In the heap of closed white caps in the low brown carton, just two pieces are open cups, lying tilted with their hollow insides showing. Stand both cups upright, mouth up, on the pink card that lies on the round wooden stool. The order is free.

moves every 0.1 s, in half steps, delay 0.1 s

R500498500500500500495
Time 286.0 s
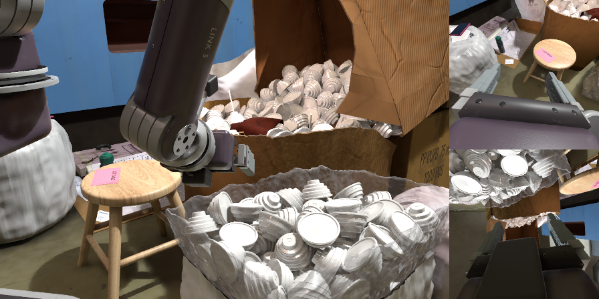C519 R497552391525553581404508525094e498455339 L344543452541547578582517446094e306452429

R502492512494498498500
R504480528488496497493
R505470545480496496500
R507464561474494494490
R512464576469492492500
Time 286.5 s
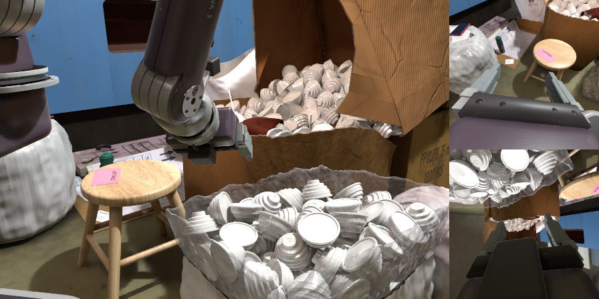C519 R498548399524562575403513521072e496446351 L344543452541547578583517446094e306452429

R517468591465490490490
R517476600463490489500
R518486604461490489490
R519492607461490490500
R517498606461490490490
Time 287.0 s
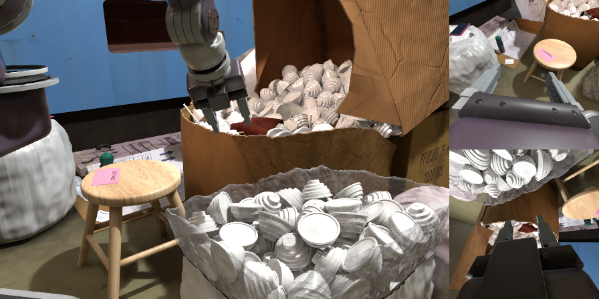C519 R504542429525584548404527504052e474427390 L344543452541547578583517446094e306452429

R514498588469492492500
R508498559479494494500
R507498540484496496500
R507500535486496498500
R505500535488496497500
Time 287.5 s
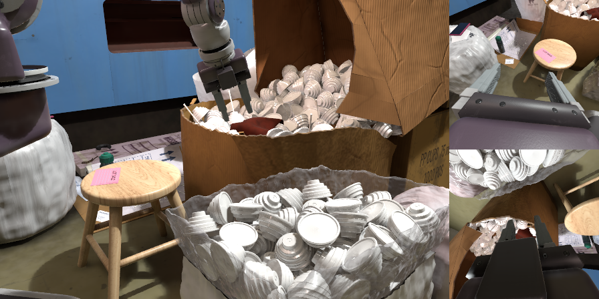C519 R506542447526592530405530492042e467430401 L344543452541547578583517446094e306452429

R507498535487496495490
R511498557478494495500
R516500587468492493488
R520502594464490492500
R519506586466490493497
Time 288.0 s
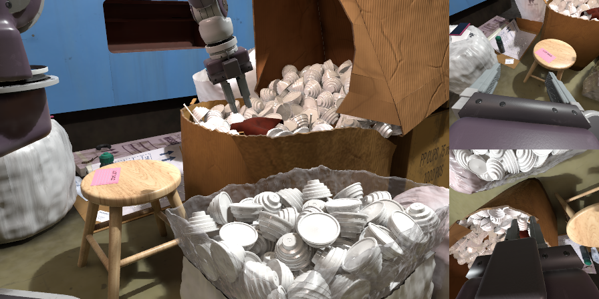C519 R510543466530595509408531477025e465443415 L344543452541547578583517446094e306452429

R518522568476494495500
R519540549486496497500
R521546528
R517546511
R514540502
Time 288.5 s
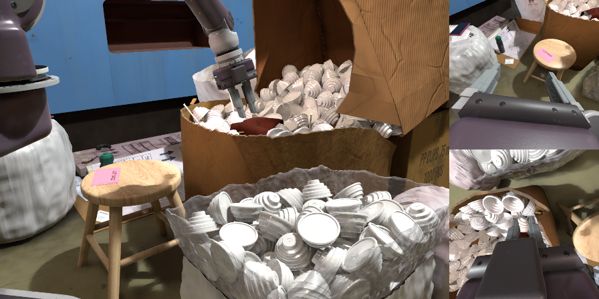C519 R514551477531595497409529470022e467461426 L344543452541547578583517446094e306452429

R512530498
R505516498
R503504499
hold
hold
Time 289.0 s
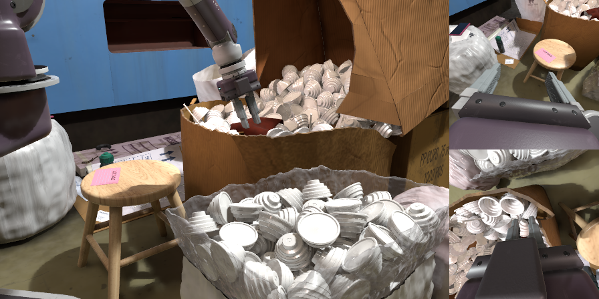C519 R516557477532595497409529470022e468467427 L344543452541547578583517446094e306452429

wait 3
R498496499
hold
hold
R509516495498500499500
R518536492
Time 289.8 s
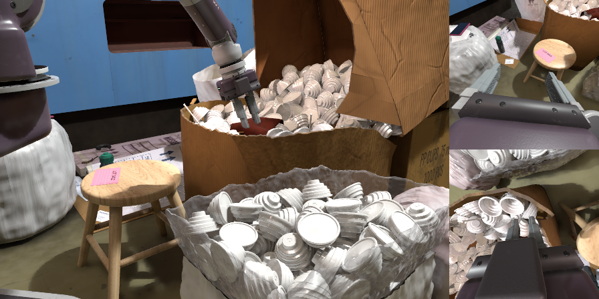C519 R516557478532595498409530470022e468467427 L344543452541547578583517446094e306452429

R520548493498500499500
R520548493498500499500
R517544494498500499500
R515540495
R512534496e504548495 Le501500503
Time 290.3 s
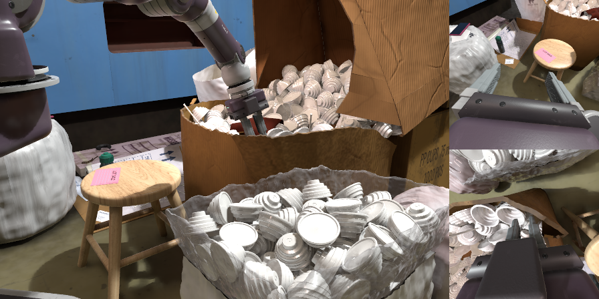C519 R522571476532595495409529470022e472482428 L344543452541547578582517446094e306452429

R510526497e502542494 Le503500503
R505516498
R504510500
hold
hold
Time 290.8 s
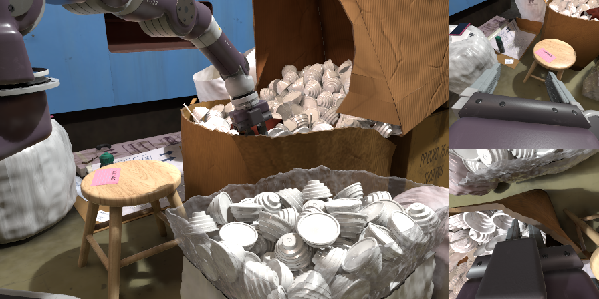C519 R524576476532595495409529470022e473489427 L344543452541547578582517446094e306452429

R500500500500500500478
hold
hold
hold
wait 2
R497490497
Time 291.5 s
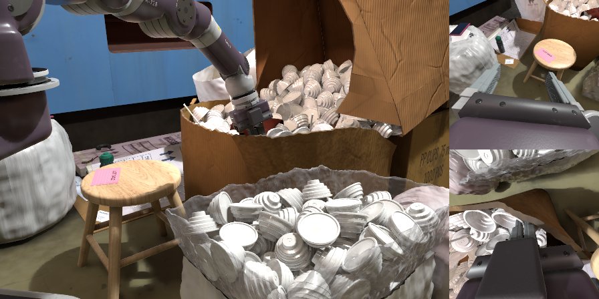C519 R524576476532594495409530470007e473489427 L344543452541547578583517446094e306452429

R495474496
R494452500
R491438501502498501500
R488420502503494503500
R486406503507490505500
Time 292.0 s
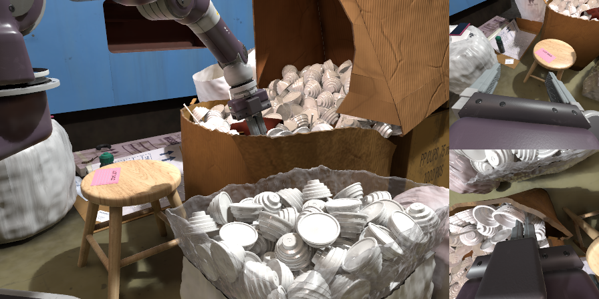C519 R522565476532595497410529469007e472475426 L344543452541547578583517446094e306452429

R481394505508486506500
R471390508510484506500
R441408513511484509500
R412434520511484509500
R394468526510484506500
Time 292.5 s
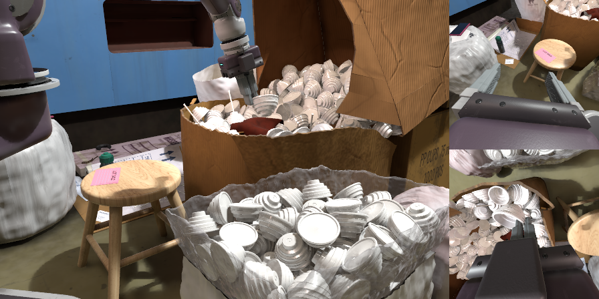C519 R511539479527596511413529459007e464449419 L344543452541547578583517446094e306452429

R383496528511482509500
R383512528511482509500
R383520528512482507500
R383528528512482507500
R385534527511482509500
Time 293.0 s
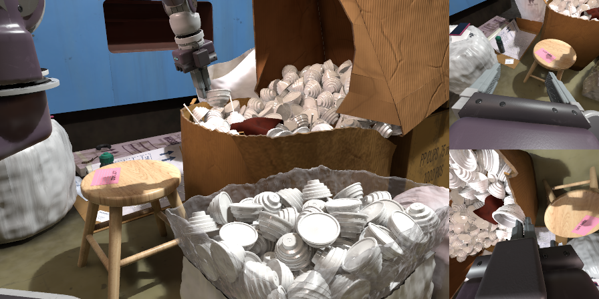C519 R480540487518595525419529448007e450445420 L344543452541547578583517446094e306452429

R385540527513482510500
R388544526514482508500
R389544524514482508500
R386546525514482508500
R386546525512482507500
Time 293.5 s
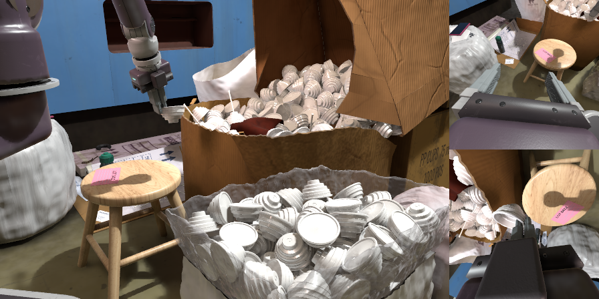C519 R452551494508593536426530440007e440449423 L344543452541547578583517446094e306452429

R386544525512482507500
R388544526514482508500
R386544525514482508500
R391542524514482508500
R398542521512484507500
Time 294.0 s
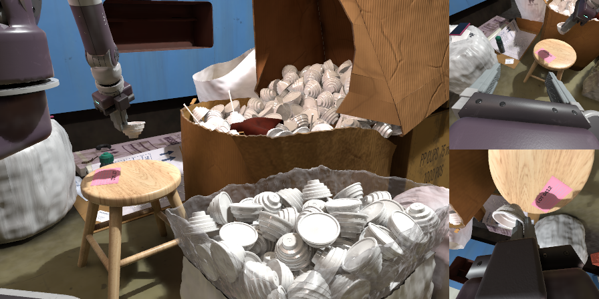C519 R419565502495588548436534431007e424464429 L344543452541547578583517446094e306452429

R415548517510488506500
R436554515508490506500
R459556509
R476554505
R490546503
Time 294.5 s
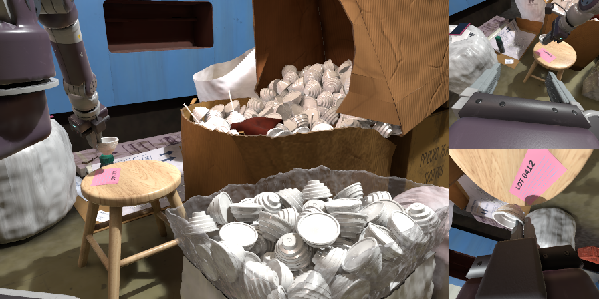C519 R402578506487584552440536428007e418479429 L344543452541547578583517446094e306452429

R496538500
R498528499
R500516500
R501508498
hold
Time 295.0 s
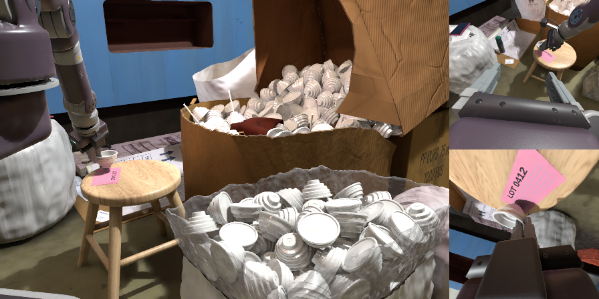C519 R400588506487584553440536428007e417489429 L344543452541547578583517446094e306452429

hold
hold
R501500498
R500504500
R500508500
R501510498
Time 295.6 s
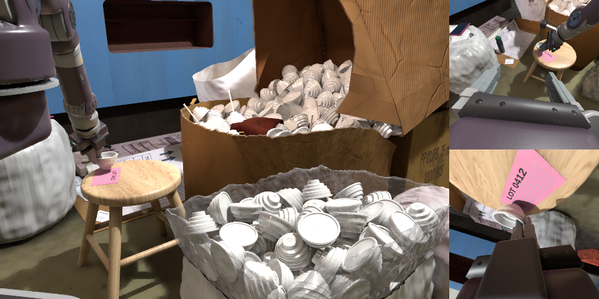C519 R400590506487584553440536428007e417490430 L344543452541547578583517446094e306452429

R502508501
R503508499
R501508498
R501498498
hold
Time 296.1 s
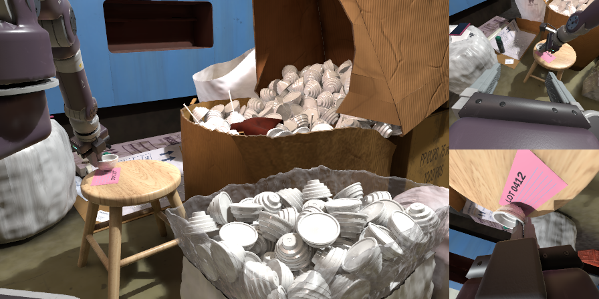C519 R400591507487584553441536428007e417492429 L344543452541547578583517446094e306452429

hold
hold
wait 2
R501498498500500500515
hold
R501496498
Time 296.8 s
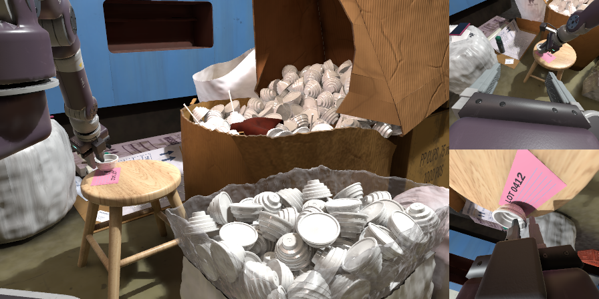C519 R400591506487584553441536428022e417492429 L344543452541547578583517446094e306452429

R502482490
R506462479
R514444471501496498500
R524432469498488495500
R537422472494476489500
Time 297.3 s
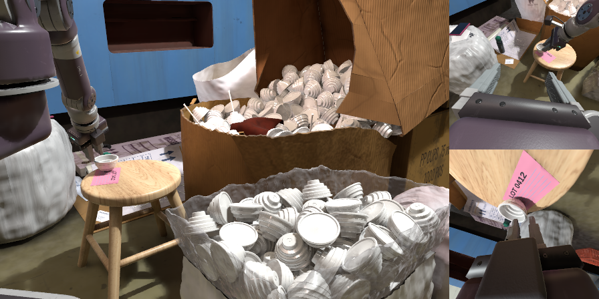C519 R403580501486584552444537426022e420482423 L344543452541547578583517446094e306452429

R550416477490462481500
R555414481490454477500
R556414484490452477500
R564414485490452477500
R571420484493452475500
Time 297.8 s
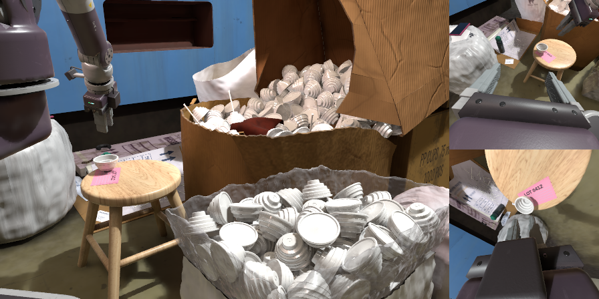C519 R416559496485590541482538409022e427466418 L344543452541547578582517446094e306452429

R580430483498452473500
R589442482501454472500e533468477
R597456484503454471500e535478478
R604468482504454469500e534482481
R607480481503458467500e532488485
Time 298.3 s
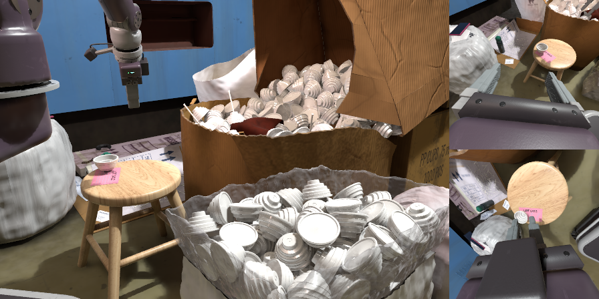C519 R440543492492593537533537413022e437455412 L344543452541547578583517446094e306452429

R610492480500458463500e532496489
R610498480498458462500e532502491 Le504500502
R610498480494458461500e530504495
R610498478490460461500e530506499 Le499500502
R610498478487460462500
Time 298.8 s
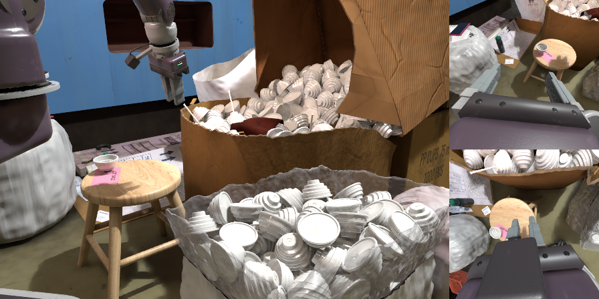C519 R473542486511593534577513438022e447454409 L344543452541547578582517446094e306452429

R610498478483460463500
R611498476480458464500
R611498476476458469500
R611498476475458472500
R609498476474456474500
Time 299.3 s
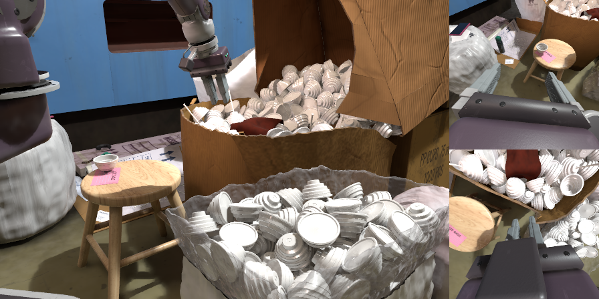C519 R502542480527594523595479475022e458457411 L344543452541547578582517446094e306452429

R609498477475454477500
R601506481478456480500
R595516485482460482500
R577528491488472487500
R556542495494488493500
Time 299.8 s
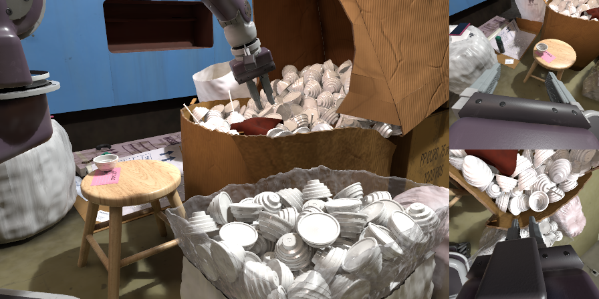C519 R528546475534592517591463517022e471466414 L344543452541547578582517446094e306452429

R537546500
R524544504
R516534504
R509526504501498498500
R504516502
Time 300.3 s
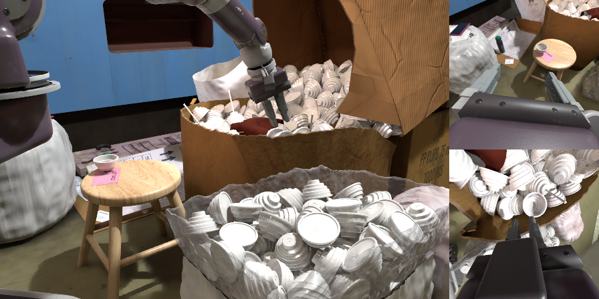C519 R535557476535592516591463519022e475476417 L344543452541547578582517446094e306452429

hold
hold
hold
R507516505497502492500
R513536510493502484500
R517548511493502484500
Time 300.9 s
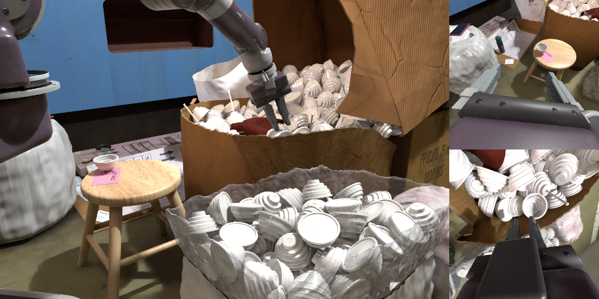C519 R536559477537592515590460519022e475479418 L344543452541547578583517446094e306452429

R520550510496502488500
R520548508499500493500
R519540508
R517532505
R514526502501500498500
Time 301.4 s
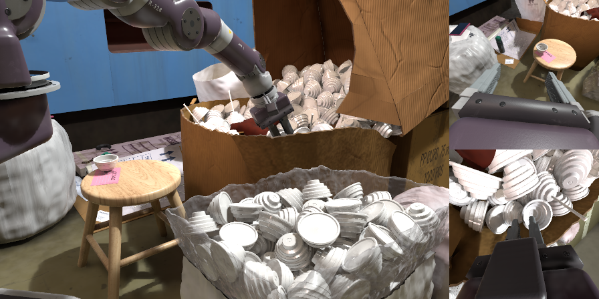C519 R541572480545589511587454520022e476496421 L344543452541547578582517446094e306452429

R510518502
R507512503
hold
hold
hold
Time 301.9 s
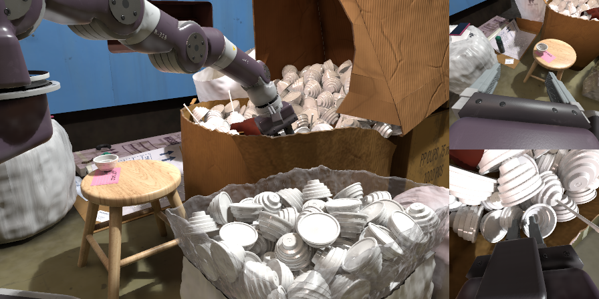C519 R543578480545589511586454520022e477505421 L344543452541547578582517446094e306452429

R498498499500500500478
hold
hold
hold
hold
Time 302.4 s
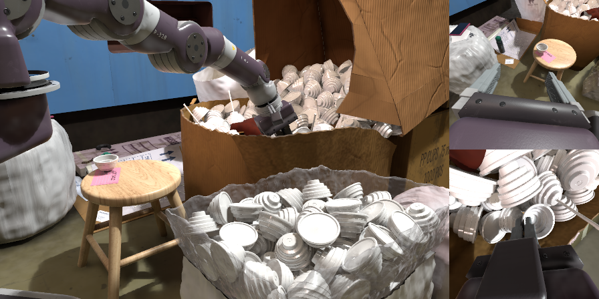C519 R544577481546588512586453520008e477505421 L344543452541547578583517446094e306452429

hold
R496488494
R493474495e502446505
R491454496
R486438498
R481424499501494503500
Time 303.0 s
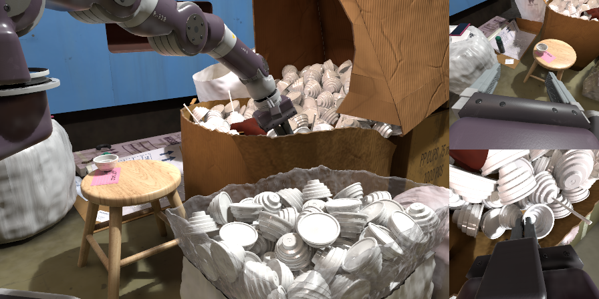C519 R542570480546588512586453520008e477491422 L344543452541547578582517446094e306452429

R478408500500488504500
R475394498502486505500
R467392497502484505500
R445404497501482507500
R419426497501482507500
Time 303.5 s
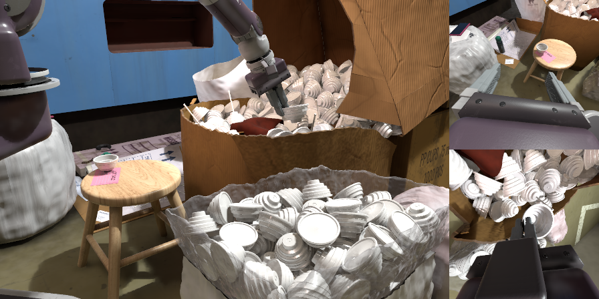C519 R536547480542589519584454528008e474467419 L344543452541547578583517446094e306452429

R399458500501480507500
R388486500501480507500
R383504502501482507500
R381514501503482508500
R381522501503480508500
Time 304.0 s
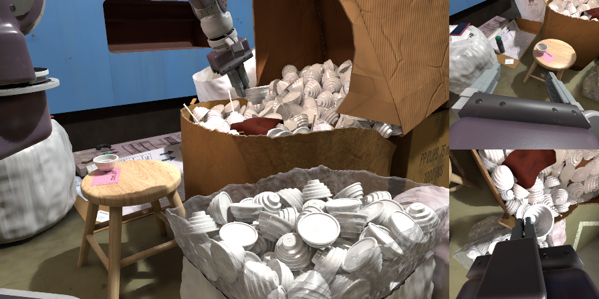C519 R508538481534590527580458542008e461449413 L344543452541547578583517446094e306452429

R382526504501480507500
R384532504501480507500
R386536505503482508500e454508501
R384540504503482508500e454514503
R384540502504480506500
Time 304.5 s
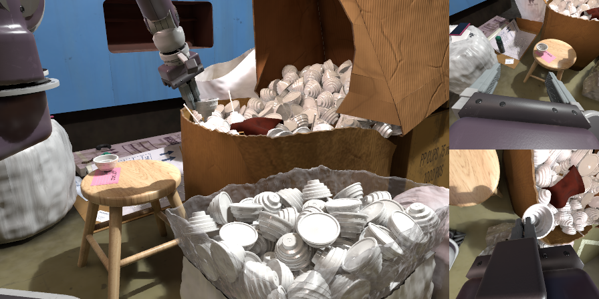C519 R473547482522591535573461555008e445448413 L344543452541547578583517446094e306452429

R384540502504480506500
R386540503503480508500
R384540504503480508500
R384540502503480508500
R385540501504480506500
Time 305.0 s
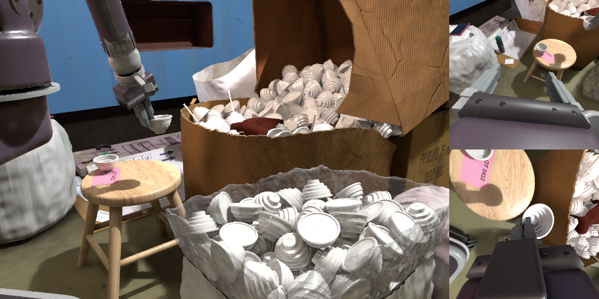C519 R442558484511591541564462567008e432454414 L344543452541547578583517446094e306452428

R385542501504480506500
R393540502503482508500
R402542503503484508500
R420548500502486505500
R442554500503490503500
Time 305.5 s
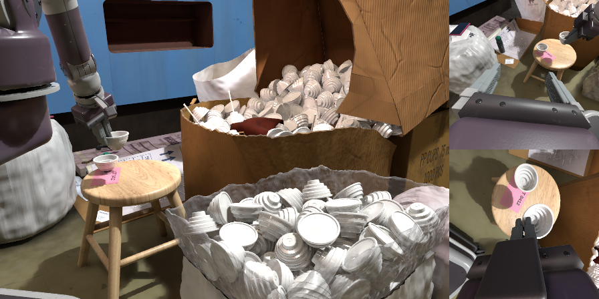C519 R415569485500590544555463575008e422463416 L344543452541547578583517446094e306452428

R463556500503494503500
R478554500
R492546499
R498536499
R500524500
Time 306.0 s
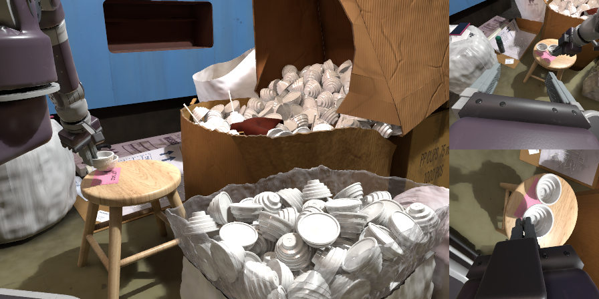C519 R405584485496590544552464578008e418478417 L344543452541547578583517446094e306452428

R501514498
R501506498
hold
hold
R500498500
R499502502
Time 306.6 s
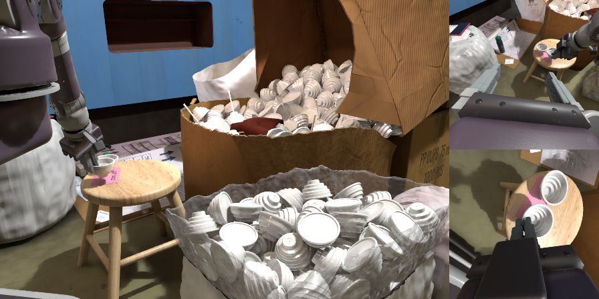C519 R405588485496589545552464577008e418482416 L344543452541547578583517446094e306452428

R501508503
R501510503
R499508502
R500508500
R500508500
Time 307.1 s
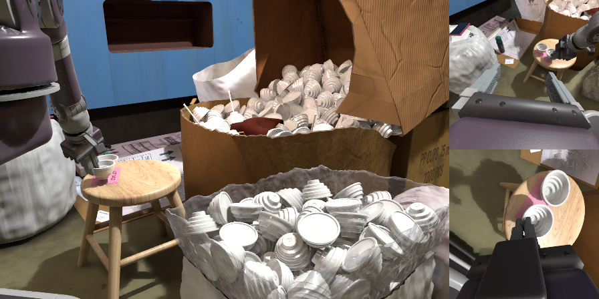C519 R405590486496590544552464577008e417484417 L344543452541547578583517446094e306452428

R500508500
R501508498
R501508498
R503508499
R501510498
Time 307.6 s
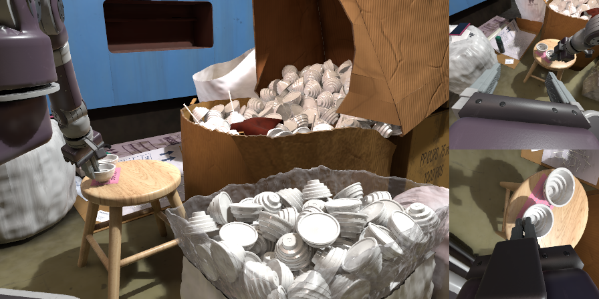C519 R405593486496589545552463577008e417487417 L344543452541547578583517446094e306452428

R501498498
hold
hold
hold
hold
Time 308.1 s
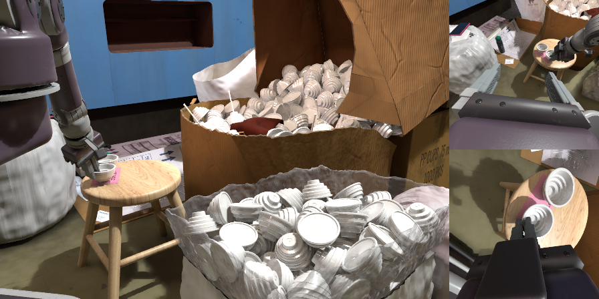C519 R405593486496589545552464577008e417487417 L344543452541547578583517446094e306452429

hold
R501498498500500500515
R501498498500500500514
hold
hold
R502492496
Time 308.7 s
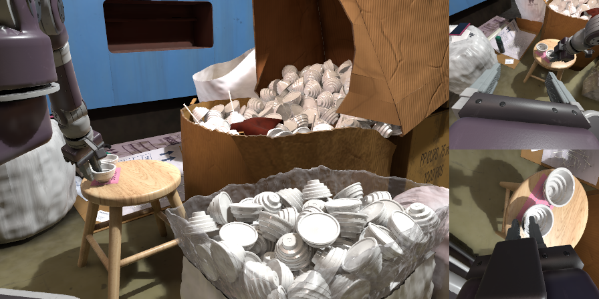C519 R405593486496589545552464577022e417487417 L344543452541547578583517446094e306452428

R502474486
R502452475500500500505
R504436465
R507428455500500500518
R508422449
